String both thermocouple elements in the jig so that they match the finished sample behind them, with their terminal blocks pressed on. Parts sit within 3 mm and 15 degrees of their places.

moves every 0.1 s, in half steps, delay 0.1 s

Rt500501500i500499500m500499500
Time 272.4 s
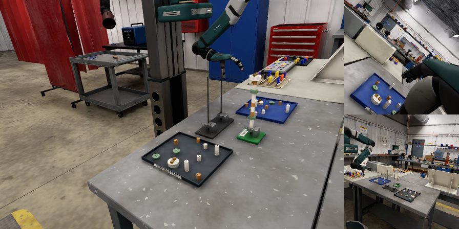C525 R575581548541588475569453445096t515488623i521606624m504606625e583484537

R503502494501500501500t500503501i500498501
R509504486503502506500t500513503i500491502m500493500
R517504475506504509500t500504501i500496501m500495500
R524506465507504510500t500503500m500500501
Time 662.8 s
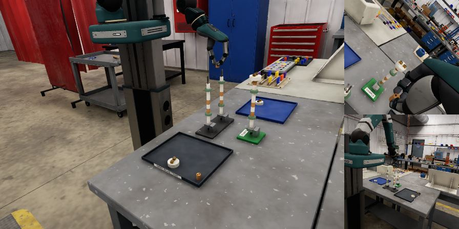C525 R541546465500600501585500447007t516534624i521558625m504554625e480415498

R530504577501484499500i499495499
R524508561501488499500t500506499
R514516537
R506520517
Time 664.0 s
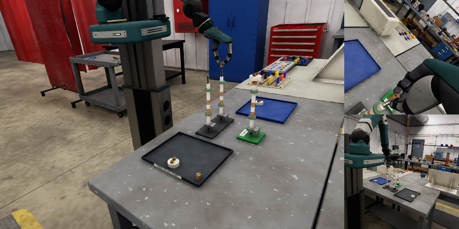C525 R547550480501600503590500457006t515534625i521558626m504553625e485418502

R499508499
hold
hold
R500500500
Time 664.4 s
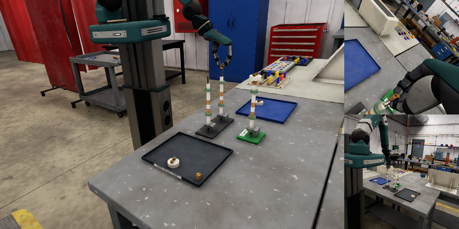C525 R547552480502600503590499456006t515534625i521558626m504553625e486419502

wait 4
R497502500
R497504500
R500504500
R500504500
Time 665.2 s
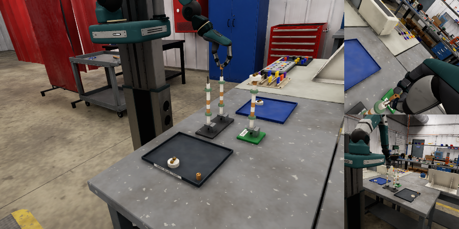C525 R547552480502600503590499456006t515534625i521558626m504553625e487419501

R500506500
hold
R500504500
hold
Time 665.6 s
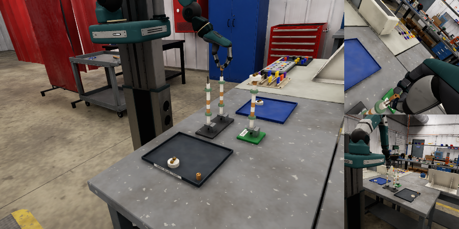C525 R547553480502600503590499456006t515534625i521558626m504553625e487420501

R499502501
hold
hold
hold
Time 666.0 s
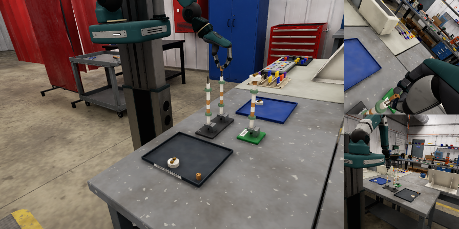C525 R547554480502600503590499456006t515534625i521558626m504553625e487420501

R500502500
R500504500
R500508500
R500510500
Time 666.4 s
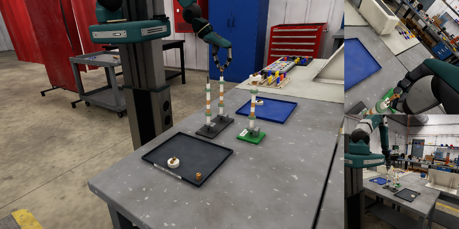C525 R547555480502600503590499456006t515534625i521558626m504553625e488421501

R500510500
R500512500
R500512500
R500510500
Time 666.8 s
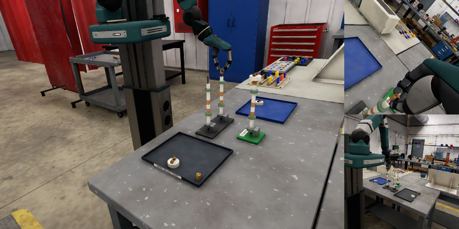C525 R547557480502600503590499456006t515534625i521558626m504553625e490423500

R500506500
hold
R500502500
hold
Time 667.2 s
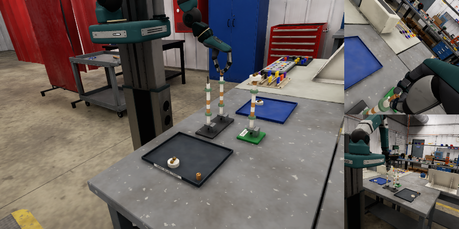C525 R547558480502600503590499456006t515534625i521558626m504553625e490423500

R500500500
Ri500496498m500501500
Rt500503499i500497499
Rt500501500i500499500m500500501
Rt500499500i500501500m500501500
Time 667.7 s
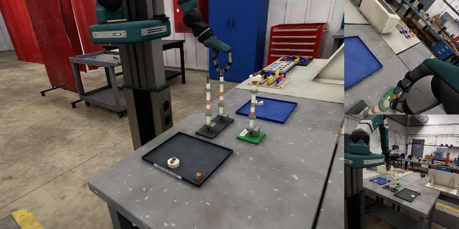C525 R547558480502600503590499456007t515534625i521558626m504554625e490423500

Rt500497500i500503500m500503500
Rt500495500i500505500m500505500
Rt501488500i500512500m500514500
Rt500492500i500509500m500513500
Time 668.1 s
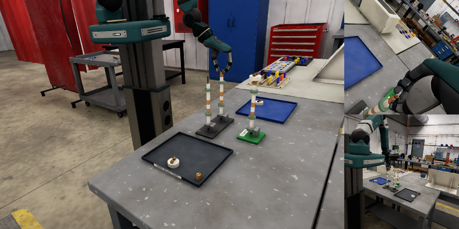C525 R547558480502600503590499456015t515530625i521562626m504558625e490423500

hold
hold
hold
hold
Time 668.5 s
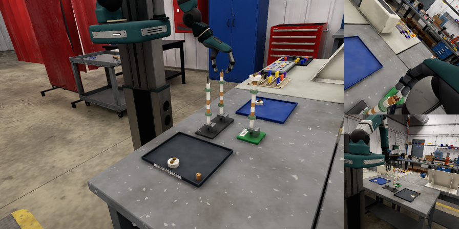C525 R547558480502600503590499456032t515523625i522570626m504570625e490423500

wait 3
R500484500
R499466499
R497450489500502500500
R495446474500506500500
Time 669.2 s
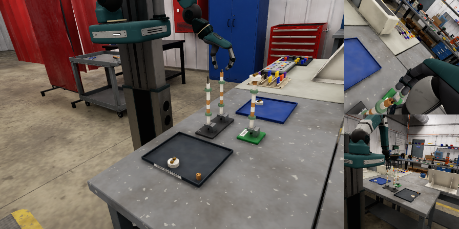C525 R547552479502600502590499456032t515523625i522570626m504570625e486419501

R492464449500510500500
R489486426500516500500t500501500
R488496414500518500500
R487498412499516501500
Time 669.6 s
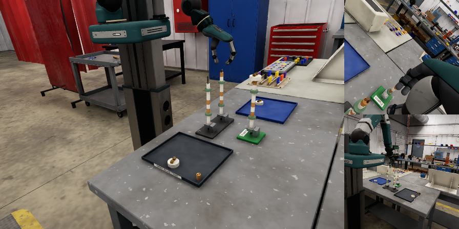C525 R545547465503600502584499446031t515524625i522570626m504570625e482417497

R485498414499516501500
R487498412499516501500
R485500411499516501500
R484500412499516501500i500499500
